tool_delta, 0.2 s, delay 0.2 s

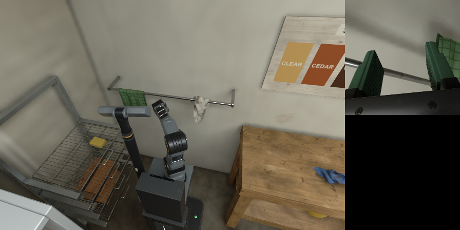R -116 897 975, 4 80 60, -88 31 -36, 57. Camera 2147, -4 69 72, 100 5 0

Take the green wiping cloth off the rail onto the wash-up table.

R411549505507494467500
